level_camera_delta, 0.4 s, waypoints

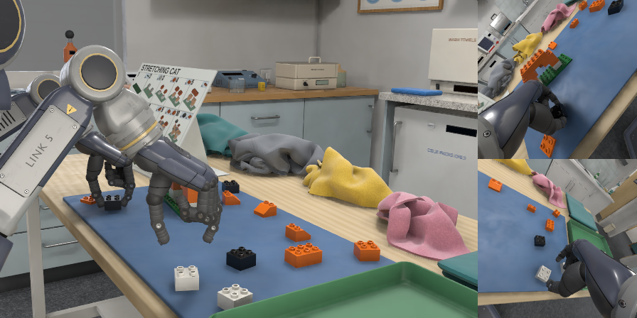R -65 254 682, 0 100 0, 99 0 16, 27, tips 15 18 124, 15 76 125, 6 44 75, -10 40 66, -22 39 60. L -239 310 1010, 0 100 0, -98 0 -20, 15, tips 15 -26 124, 16 -68 125, 7 -44 66, -10 -40 59, -21 -40 53. Base. Camera 338, 0 22 98, 100 -2 0

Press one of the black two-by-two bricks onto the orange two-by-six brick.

R500500500500500500501t500499500i500500500m500500500r499500500l500499500 L499469499500500500486t502489497i501510497m500499496r499498497l500499499 B500500500
